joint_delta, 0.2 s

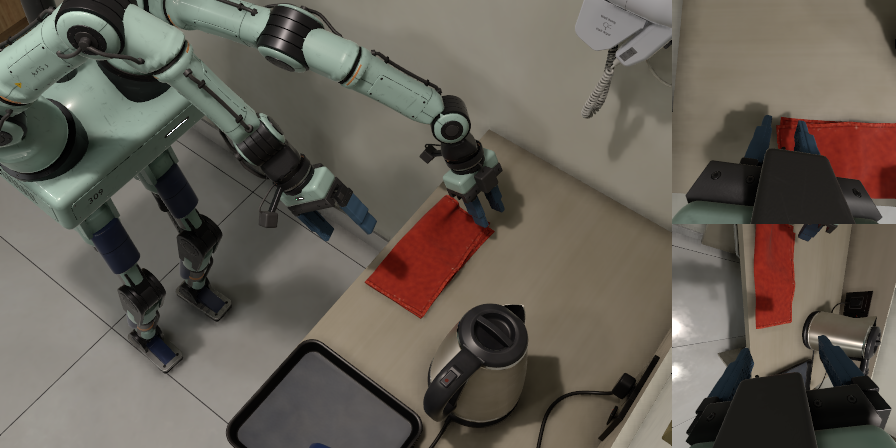R joints -49 51 -26 103 59 -11 -138, 505 87 896, 65 18 -74, 71 20 67, 94. L joints -5 71 -50 52 54 34 -53, 656 329 800, 49 5 -87, -14 -98 -13, 34. Torso joints 339. Camera 932 -487 2010, -33 43 -84, 78 62 0

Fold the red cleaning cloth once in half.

R500500500500500500500501 L518528478445508539629500
